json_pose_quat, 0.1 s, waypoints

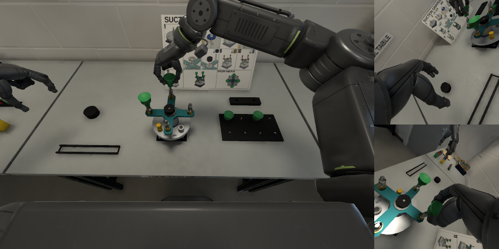R 485 60 195, -1 0 -100, 1 100 0, 26, tips 13 18 104, 20 55 106, 5 58 105, -9 36 47, -18 35 43. L 381 400 222, 0 0 -100, -91 42 0, 64, tips 12 -1 105, 20 -78 105, 5 -78 105, -9 -34 56, -18 -33 50. Base. Head 0 57. Camera 123 2 492, 54 0 -84, 0 -100 0
{"right": {"position": [0.485, 0.060, 0.195], "rotation": [0.003, -0.003, -1.000, 0.000], "gripper": 0.026, "thumb": [0.013, 0.018, 0.104], "index": [0.020, 0.055, 0.106], "middle": [0.005, 0.058, 0.105], "ring": [-0.009, 0.036, 0.047], "little": [-0.018, 0.035, 0.043]}, "left": {"position": [0.381, 0.400, 0.222], "rotation": [0.001, 0.538, -0.843, 0.000], "gripper": 0.064, "thumb": [0.012, -0.001, 0.105], "index": [0.020, -0.078, 0.105], "middle": [0.005, -0.078, 0.105], "ring": [-0.009, -0.034, 0.056], "little": [-0.018, -0.033, 0.050]}, "base": [0.000, 0.000, 0.000], "head": [0.001, 0.999]}

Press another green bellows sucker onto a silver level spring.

{"right": {"position": [0.485, 0.061, 0.184], "rotation": [0.002, -0.004, -1.000, 0.000], "gripper": 0.011, "thumb": [0.014, 0.029, 0.102], "index": [0.019, 0.049, 0.104], "middle": [0.005, 0.052, 0.104], "ring": [-0.009, 0.036, 0.046], "little": [-0.018, 0.034, 0.044]}, "left": {"position": [0.380, 0.399, 0.222], "rotation": [0.002, 0.541, -0.841, -0.001], "gripper": 0.065, "index": [0.019, -0.078, 0.105], "middle": [0.006, -0.078, 0.105]}, "base": [0.000, 0.000, -0.001], "head": [-0.007, 0.996]}
